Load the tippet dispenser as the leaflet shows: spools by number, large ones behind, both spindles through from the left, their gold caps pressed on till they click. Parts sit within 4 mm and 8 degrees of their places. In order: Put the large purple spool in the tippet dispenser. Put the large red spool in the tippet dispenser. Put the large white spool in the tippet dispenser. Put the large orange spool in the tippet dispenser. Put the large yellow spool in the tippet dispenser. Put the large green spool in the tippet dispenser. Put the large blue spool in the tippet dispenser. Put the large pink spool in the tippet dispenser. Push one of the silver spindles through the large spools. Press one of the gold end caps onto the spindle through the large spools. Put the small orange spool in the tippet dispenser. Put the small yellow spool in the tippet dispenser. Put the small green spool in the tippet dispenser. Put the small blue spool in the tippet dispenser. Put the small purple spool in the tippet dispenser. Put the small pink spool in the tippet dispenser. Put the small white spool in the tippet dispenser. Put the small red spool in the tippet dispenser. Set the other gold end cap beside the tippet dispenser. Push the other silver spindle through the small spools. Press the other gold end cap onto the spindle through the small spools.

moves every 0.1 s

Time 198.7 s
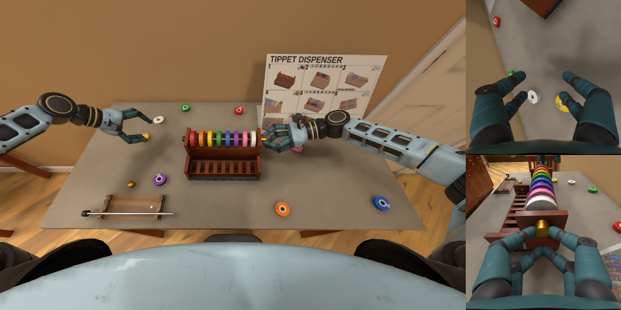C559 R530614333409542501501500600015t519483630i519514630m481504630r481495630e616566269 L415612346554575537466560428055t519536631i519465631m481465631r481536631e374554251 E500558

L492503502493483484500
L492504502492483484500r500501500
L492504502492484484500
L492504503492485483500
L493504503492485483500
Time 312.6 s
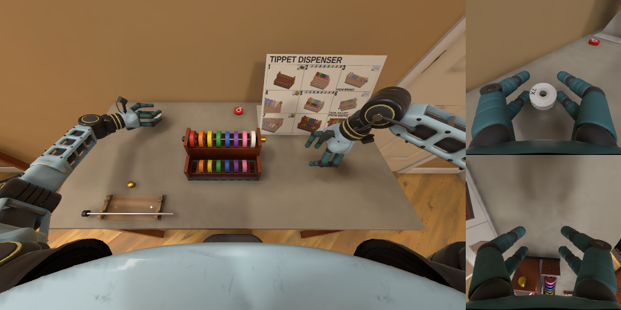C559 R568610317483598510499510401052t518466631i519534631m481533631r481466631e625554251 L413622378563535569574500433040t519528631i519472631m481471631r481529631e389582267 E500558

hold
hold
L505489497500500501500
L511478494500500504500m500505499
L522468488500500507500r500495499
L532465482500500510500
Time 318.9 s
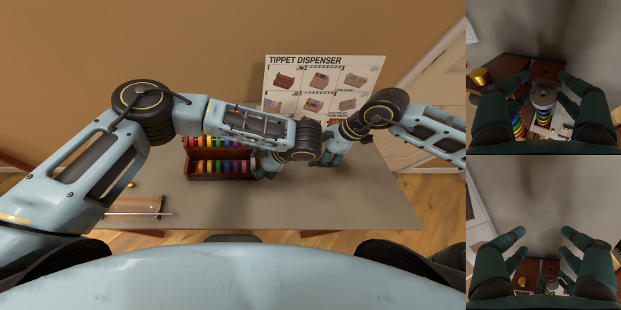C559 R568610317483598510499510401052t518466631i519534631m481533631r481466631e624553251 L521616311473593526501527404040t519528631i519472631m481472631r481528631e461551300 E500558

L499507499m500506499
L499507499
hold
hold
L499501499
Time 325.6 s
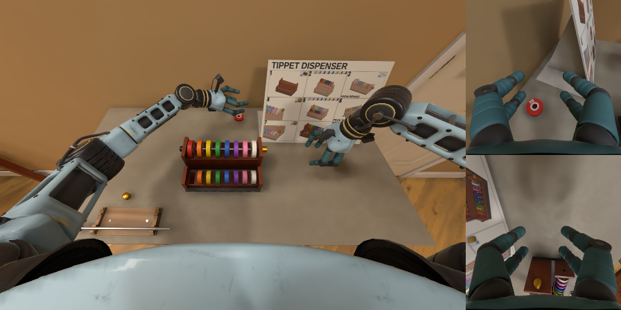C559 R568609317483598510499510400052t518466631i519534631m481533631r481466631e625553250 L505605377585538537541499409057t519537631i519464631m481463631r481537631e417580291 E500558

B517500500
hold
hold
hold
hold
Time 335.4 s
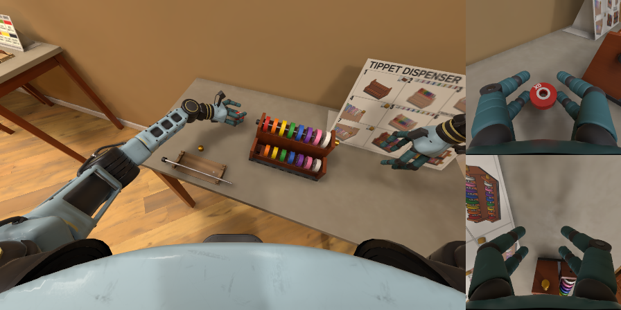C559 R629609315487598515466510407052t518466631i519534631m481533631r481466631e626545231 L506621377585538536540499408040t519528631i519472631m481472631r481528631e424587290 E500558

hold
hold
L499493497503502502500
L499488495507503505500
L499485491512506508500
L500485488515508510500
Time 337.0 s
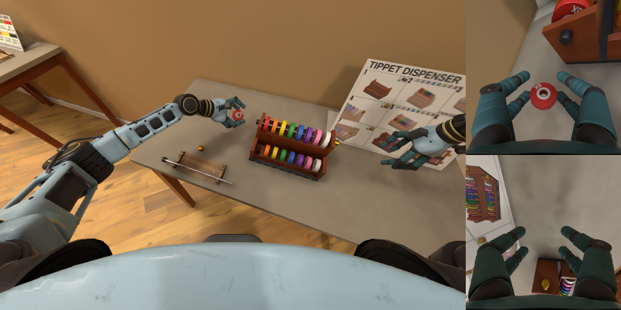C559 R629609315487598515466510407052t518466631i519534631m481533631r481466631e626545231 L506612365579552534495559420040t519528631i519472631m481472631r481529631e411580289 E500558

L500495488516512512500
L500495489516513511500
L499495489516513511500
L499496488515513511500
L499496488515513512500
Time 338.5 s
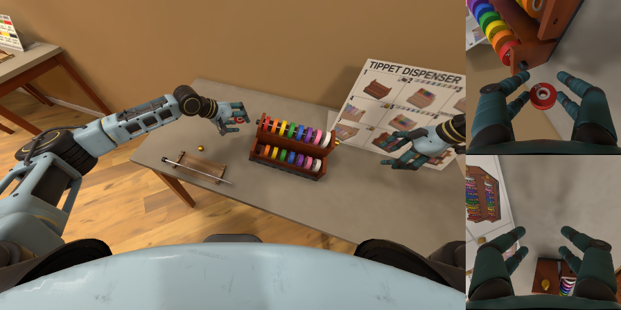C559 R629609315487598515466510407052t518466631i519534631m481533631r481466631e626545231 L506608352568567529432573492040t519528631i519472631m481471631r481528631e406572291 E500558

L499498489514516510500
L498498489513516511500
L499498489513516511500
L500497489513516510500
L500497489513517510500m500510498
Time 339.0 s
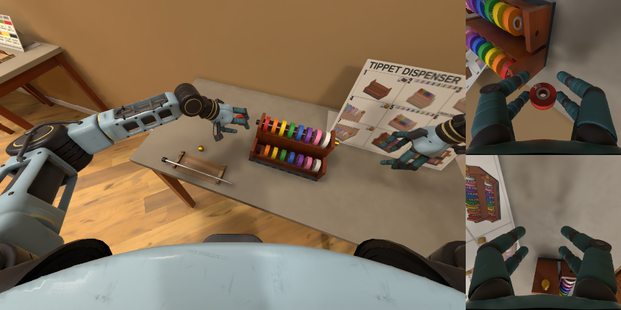C559 R629610315487598515466510407052t518466631i519534631m481533631r481466631e626545231 L506608348564572527423560522040t519528631i519472631m481471631r481528631e406569292 E500558

L500497489513517510500
L500497489512517510500
L500497489512517510500r500491498
L500498488512517510500m500511498
L499498488512518510500
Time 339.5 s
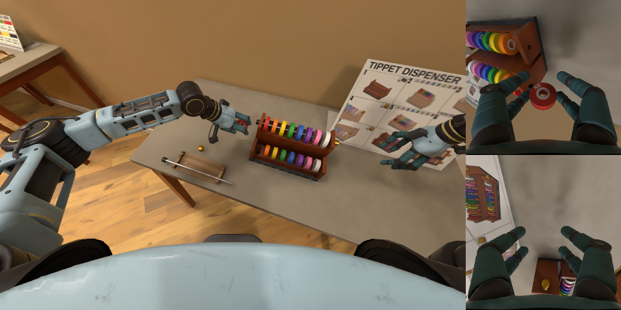C559 R629610315487598515466510407052t518466631i519534631m481533631r481466631e626545231 L506607344560576525425542551040t519528631i519472631m481471631r481528631e406566293 E500558

L499498488512518509500
L500497488511518509500
L501497489511518509500
L502498489511518509500
L502498489511519509500
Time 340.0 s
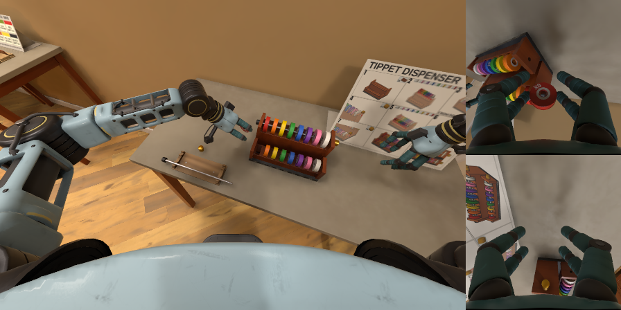C559 R629610315487598515465510407052t518466631i519534631m481533631r481466631e626545231 L507607339556580523437522575040t519528631i519472631m481472631r481528631e407563294 E500558

L503497489511519509500
L504496489510519509500
L506495490510519509500
L507496491510519509500e511489508
L508496492510519509500m500511498
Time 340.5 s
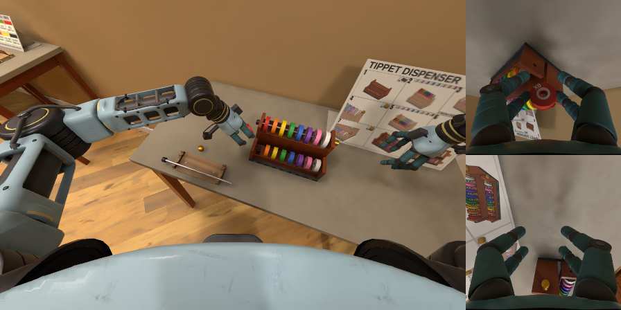C559 R629609315487598515466510407052t518466631i519534631m481533631r481466631e626545231 L509605336551584520459503591040t519528631i519472631m481472631r481528631e409560296 E500558

L508495493510519509500
L509494494509519508500
L510494495509520508500
L511494495509520508500
L511495495509520508500
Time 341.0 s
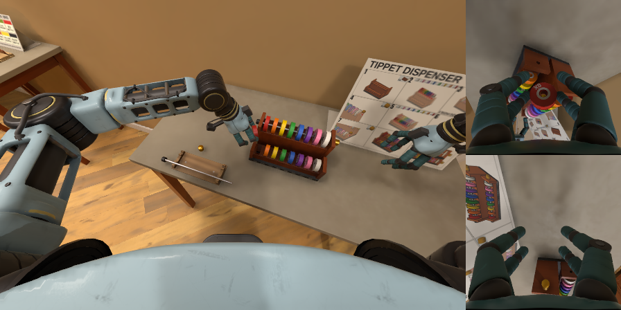C559 R629609315487598515466510407052t518466631i519534631m481533631r481466631e626545231 L513603333546587518487487598040t519528631i519472631m481472631r481528631e415556299 E500558

L511497494509520508500
L511499494508520508500
L511503493508521508500
L509508494507521507500
L507514496508521507500
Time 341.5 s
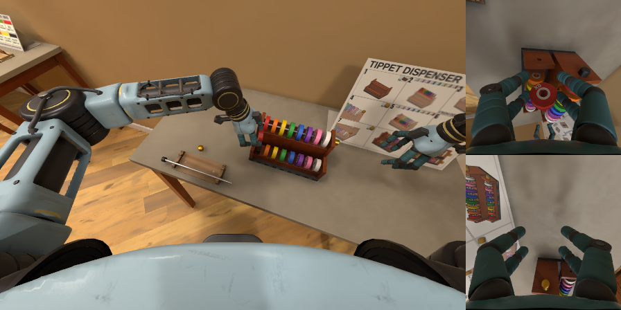C559 R629609315487598515466510407052t518466631i519534631m481533631r481466631e626545231 L518604331541590515519476595040t519528631i519472631m481472631r481528631e422554301 E500558

L505517498507519507500
L503517499505514505500
L501514500
Lm500511499r500490498
L499504499501501500500
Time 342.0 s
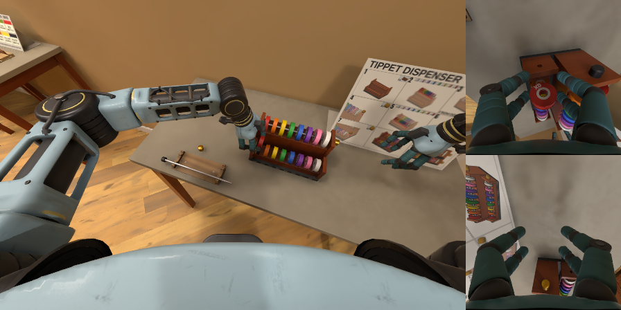C559 R629609315487598515466510407052t518466631i519534631m481533631r481466631e626545231 L519610331538592513535473590040t519528631i519472631m481472632r481528631e425556302 E500558

hold
Lm500511498
hold
Lm500511497
L499500500
L499502500500500499500
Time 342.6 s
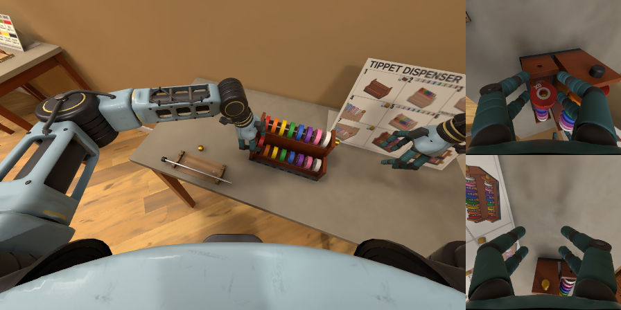C559 R629609315487598515465510407052t518466631i519534631m481533631r481466631e626545231 L519610331538592514535472589040t519528631i519472631m481472632r481528631e425556302 E500558

L499504500e501500500
L499506500
L499507499
L499507499
L499507499m500510497
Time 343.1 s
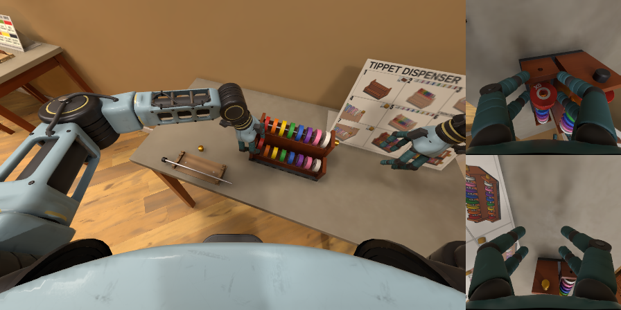C559 R629610315487598515466510407052t518466631i519534631m481533631r481466631e626545231 L519614332538591514535472589040t519528631i519472631m481472631r481528631e425557302 E500558

L499507499
L499507498r500489498
L499506499
L499506499
L499506499m500510497
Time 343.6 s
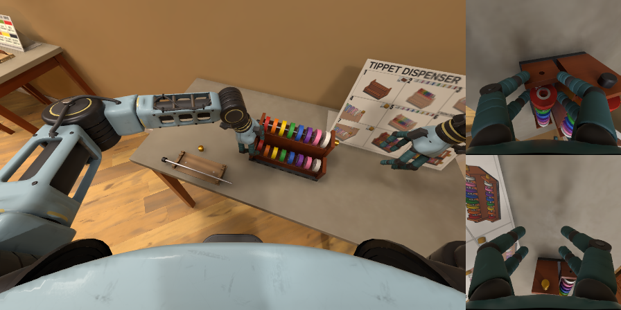C559 R629609315487598515466510407052t518466631i519534631m481533631r481466631e626545231 L519616332539591514535471589040t518528631i519472631m481472631r481528631e425559302 E500558

L499499499
hold
hold
Lm500510498
hold
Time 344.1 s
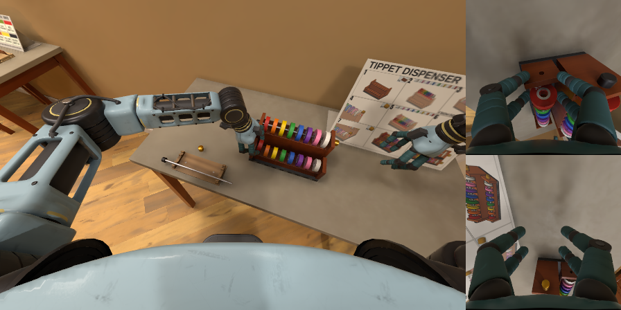C559 R629610315487598515466510407052t518466631i519534631m481533631r481466631e626545231 L519616332538591514535472589040t519528631i519472631m481472630r481528631e425559301 E500558

hold
L499499499500498500500
L499499498500495500500
L498500498500493500500
L498502498m500510499
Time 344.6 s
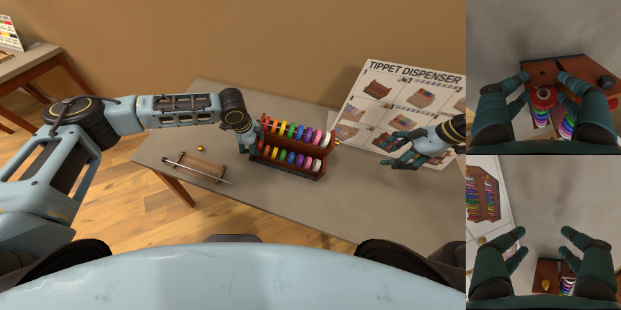C559 R629609315487598515466510407052t518466631i519534631m481533631r481466631e626545231 L519616331538591516530472591040t519528631i519472631m481472631r481528631e425559302 E500558

L499504499r500488497
L499505499
L499506499
L499506499
L499506498
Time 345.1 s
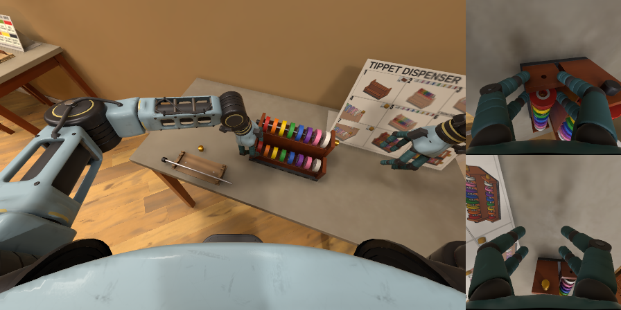C559 R629609315487598515465510407052t518466631i519534631m481533631r481466631e626545231 L519618332537591516529472591040t519528631i519472631m481471631r481528631e425560301 E500558

L499505498i500499500
L499505498r500489498
L500505498
L500505498
hold
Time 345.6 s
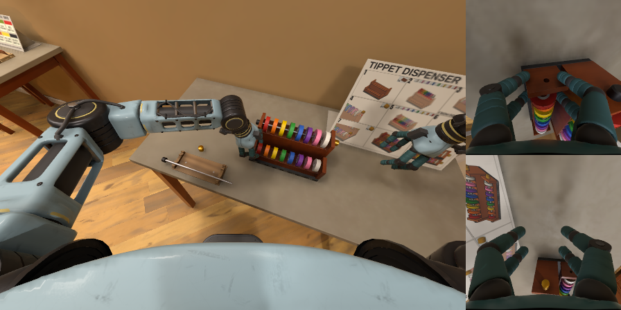C559 R629609315487598515466510407052t518466631i519534631m481533631r481466631e626545231 L519621331537591516529472591040t519528631i519472631m481471631r481528631e426561301 E500558

hold
L500500499m500511497r500490497
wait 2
Lt500506500i500492500m500504498r500496498
Li500490501m500503499r500497499
Li500490501m500502499r500498499
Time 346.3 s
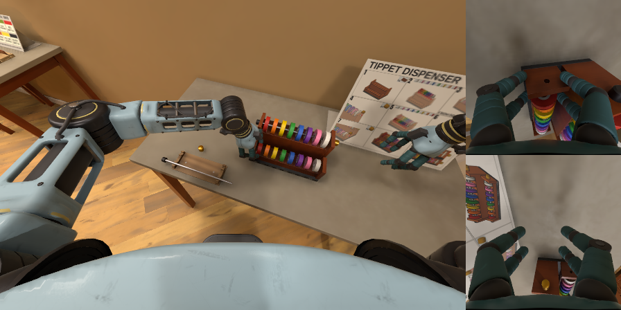C559 R629609315487598515465510407052t518466631i519534631m481533631r481466631e626545231 L519621331537591516529472591051t519533631i519466631m481471630r481529630e426561301 E500558

Li500493500m500502499r500499499
Li500500499m500501500r500499500
Li500503500m500499500r500500501
Lr500501500
Lm500498500r500501500
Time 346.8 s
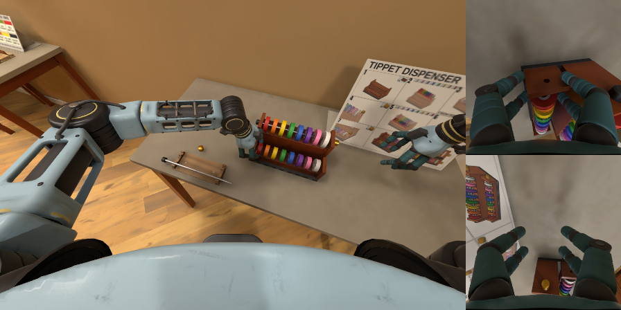C559 R629609315487598515466510407052t518466631i519534631m481533631r481466631e626545231 L519621331537591516529472591053t519534631i519465631m481470630r481530631e426561301 E500558

Li500501500m500497500r500502500
Lm500497501r500503501
Lm500497501
Lr500502500
hold
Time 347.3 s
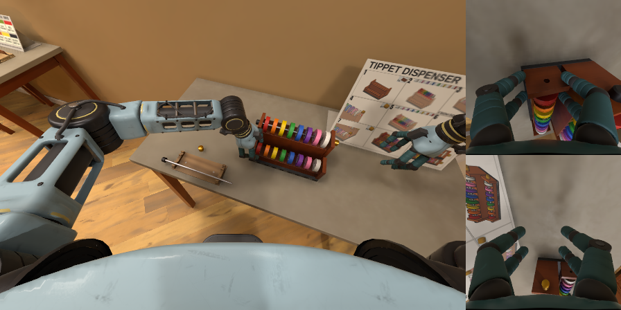C559 R629609315487598515466510407052t518466631i519534631m481533631r481466631e626545231 L519621331537591516529472591052t519534631i519466631m481466631r481533631e426561301 E500558

hold
hold
L499494499
L498487498
L497478498
L494473498
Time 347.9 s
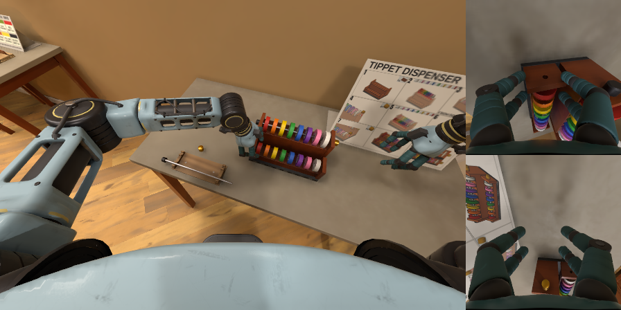C559 R629609315487598515466510407052t518466631i519534631m481533631r481466631e626545231 L519618331537591516529472591052t519534631i519466631m481466631r481534631e425560301 E500558

L484473497
L471476496499500501500
L457486494499500502500
L447494493498500504500e461491486
L441499492497500506500
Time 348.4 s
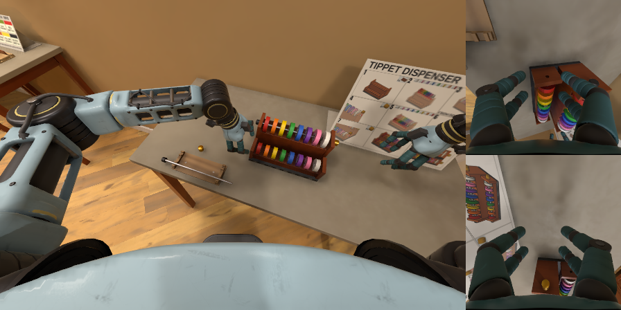C559 R629610315487598515465510407052t518466631i519534631m481533631r481466631e626545231 L507610330536592516529473592052t519534631i519466631m481466631r481534631e414556298 E500558

L439501491496500508500
L439503490495500509500
L439505490495500510500
L439506490495501511500
L439506489495501511500
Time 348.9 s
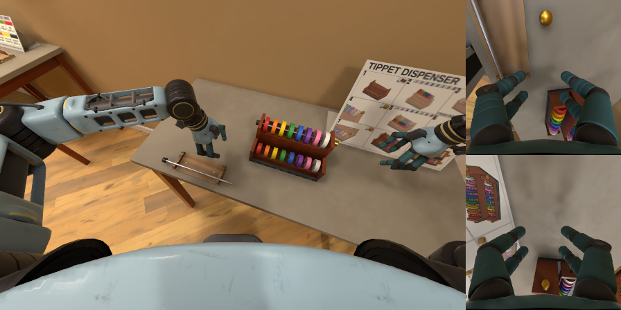C559 R629610315487598515465510407052t518466631i519534631m481533631r481466631e626545231 L482611326525596511532481593052t519534631i519466631m481466631r481534631e398554290 E500558

L439506488495500511500
L439505486495500511500e473492475
L439504486495500511500
L439503488495500511500
L439501489495500510500
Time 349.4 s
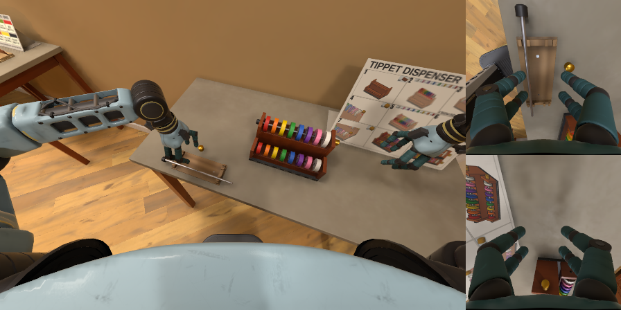C559 R629609315487598515466510407052t518466631i519534631m481533631r481466631e627545231 L457612321511599505534492594052t519534631i519466631m481466631r481534631e387550278 E500558

L439500491496500509500
L439499492497500507500
L441499494498500505500
L449502496
L460504498499500502500
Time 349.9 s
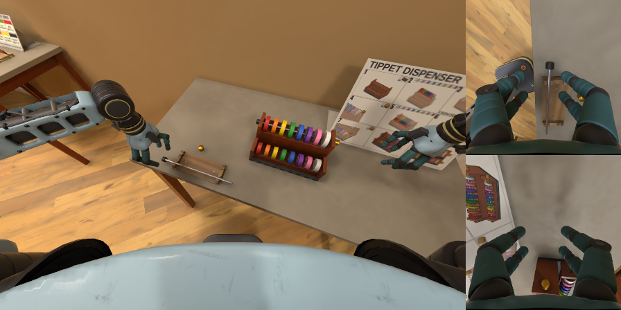C559 R629609315487598515466510407052t518466631i519534631m481533631r481466631e627545231 L433612319502600501534498594052t519534631i519466631m481466631r481534631e378550264 E500558

L475504499
hold
hold
hold
hold
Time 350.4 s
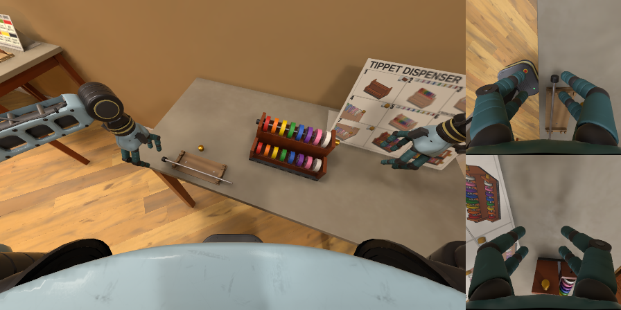C559 R629609316487598515466510407052t518466631i519534631m481533631r481466631e627545231 L427613319501600500534499594052t519534631i519466631m481466631r481534631e376551261 E500558

R488492500
R475484500501500501500
R459478501502500502500
R448477501502500504500
R441478502502499505500
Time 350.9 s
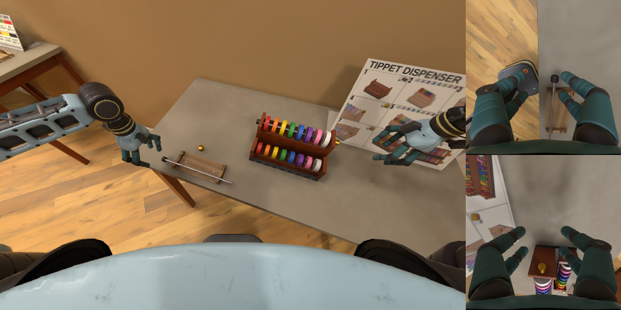C559 R616602316485597517465511407052t518466631i519534631m481533631r481466631e627544230 L427613319501600500534499594052t519534631i519466631m481466631r481534631e376551261 E500558

R438480503502499506500t500501500i500498500m500499500r500502500
R437482503503499506500i500499500m500499500r500501500
R436484503503499506500
R435486502503500507500t500504499i500494499m500493499r500506499
R434488503503500507500t500501500i500499500m500499500r500501500
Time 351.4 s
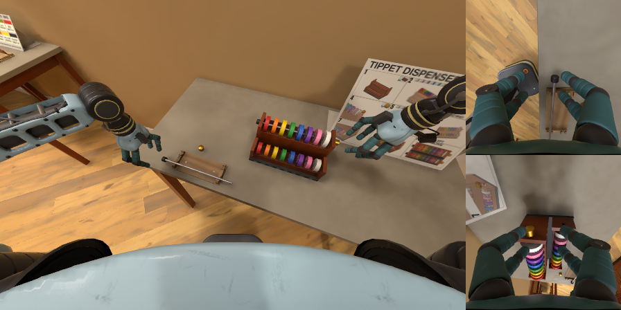C559 R590595318478595521465512407047t518468631i519531631m481530631r481469631e627545233 L427613319501600500534499594052t519534631i519466631m481466631r481534631e376551261 E500558

R435491503503502508500t500504499i500493499m500494499r500507499
R436494504503503509500t500500501i500500501m500500501r500501500
R435497505502505509500t500501500m500501500r500499500
R434498506502506510500i500500501m500500501r500499500
R432500506501507510500t500501500i500501500m500501500r500499500e494513540
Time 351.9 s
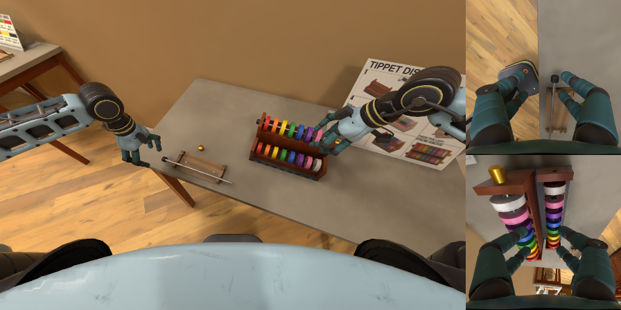C559 R563594320469592526458511410044t518470631i519530631m481529631r481471631e626550244 L427613319501600500534499594052t519534631i519466631m481466631r481534631e376551261 E500558

R433501507501507510500i500499499m500499500
R433503506501507510500t500504500i500493499m500494499r500506500
R434505507501507509500t500500501i500499500m500499500r500500501
R434507507500507509500t500504499i500493499m500493499r500506499
R435509509500507509500t500501500i500499500m500500501r500501500
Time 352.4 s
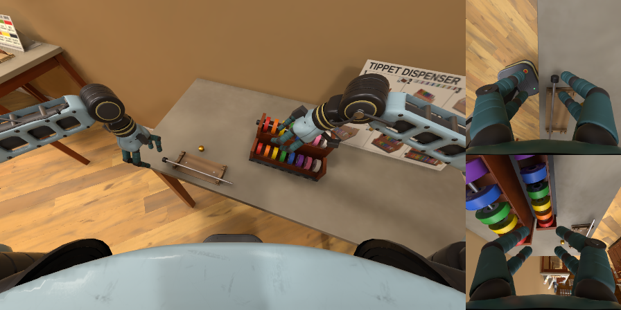C559 R535596324461587529448505415036t518472631i519525631m481525631r481474631e621558263 L427614318501600500534499594052t519534631i519466631m481466631r481534631e377551261 E500558

R435510509500506509500i500501500m500501500r500499500e470519547
R436511509501505508500i500501500m500501500r500500501
R437512509502504506500t500501500i500501500m500501500r500499500
R437514510502502505500m500499500r500501500
R438515511t500504499i500494499m500494499r500506499
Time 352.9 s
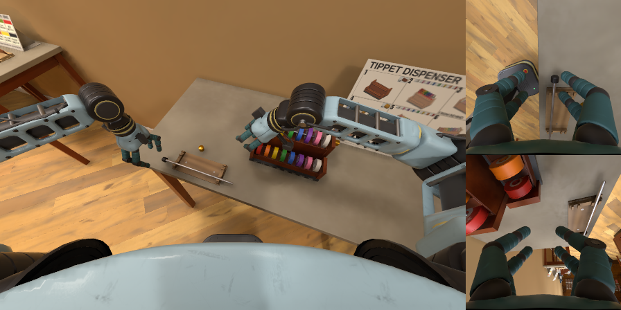C559 R509601328455583532443501418036t518473631i519526631m481526631r481474631e606565282 L427614318501600500534499594052t519534631i519466631m481466631r481534631e377551261 E500558

R438516512t501500500i500501500m500500501r500501500
R438518513t500500501i500500501m500501500
R438519515501501501500t500499501i500502501e443512528
R438520515m500501500
R440521516
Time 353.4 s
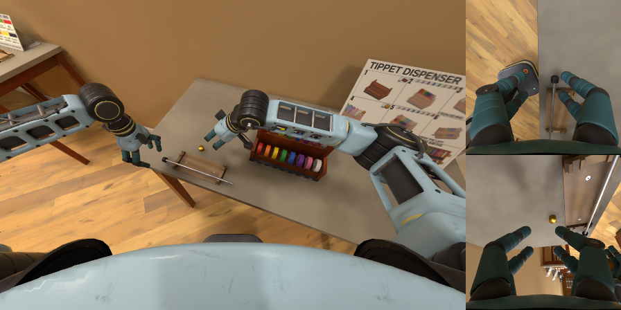C559 R483609335454582533442500418035t519474631i519525631m481526631r481475631e584571295 L427614318501600500534499594052t519534631i519466631m481466631r481534631e377551260 E500558

R444522515
R450524515
R462524512
R474524509
R487520505
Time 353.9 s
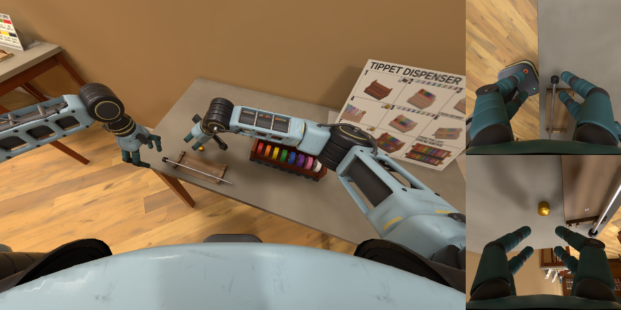C559 R465618340454582533442500418035t519474631i519526631m481526631r481475631e564575298 L427614318501600500534499594052t519534631i519466631m481466631r481534631e377551260 E500558

R495516502
R500511500
hold
hold
hold
hold
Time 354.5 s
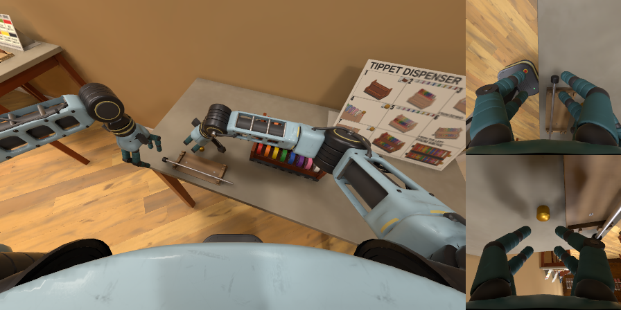C559 R464622341454582533442500419035t519474631i519526631m481526631r481475631e562577298 L427614318501600500534499594052t519534631i519466631m481466631r481534631e377551260 E500558

hold
R502499499
hold
R503499499
R502499499
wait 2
R501504498
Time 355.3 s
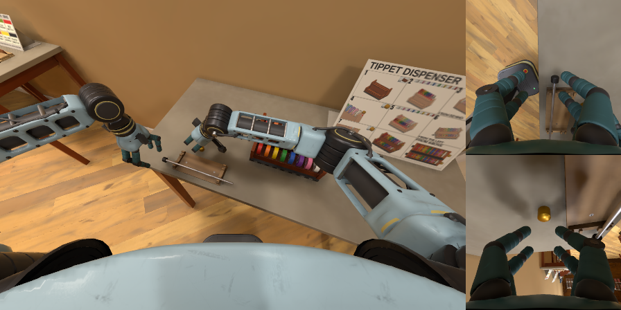C559 R465622341454582533442500419035t519474631i519526631m481526631r481475631e563577298 L427614318501600500534499594052t519534631i519466631m481466631r481534631e377551260 E500558

R502509496t500502500i500499500m500499500r500501500
R502513496t500505499i500493499m500494499r500506499
R502514496t500501500i500499500m500499500r500500501
R501512498t500501500i500499500m500499500r500500501
R501510498
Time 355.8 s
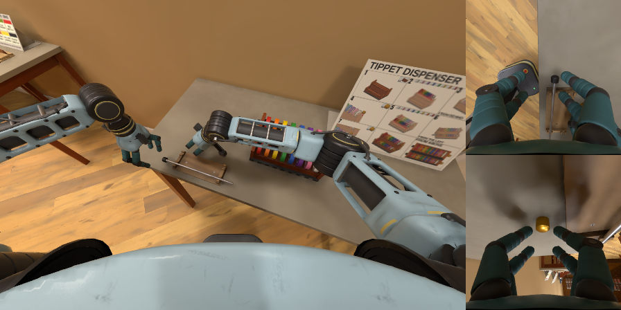C559 R465627340454582533442500419030t519477631i519523631m481523631r481476631e563579297 L427614318501600500534499594052t519534631i519466631m481466631r481534631e377551260 E500558

R501507499i500501500
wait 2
Rt500501500i500499500r500502499
Rm500499500
Rt500505500i500495500m500496500r500506500
Rt500505500r500505500
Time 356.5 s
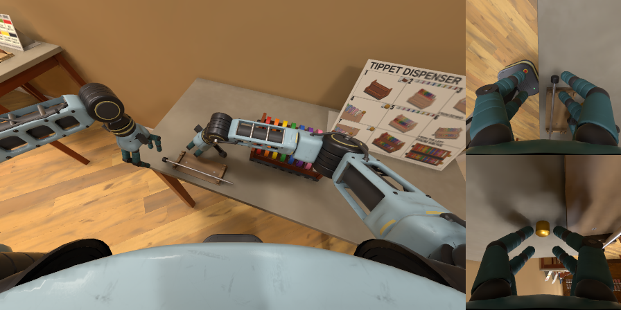C559 R465629340454582533442500419027t519479631i519522631m481522631r481479631e563580296 L427614318501600500534499594052t519534631i519466631m481466631r481534631e377551260 E500558

Rt500505500i500495500m500496500r500505500
Rt500505500i500495500m500496500r500505500
Rt500505500i500495500m500496500r500505500
Rt500500499i500501500m500496500r500505500
Rm500496500r500505500
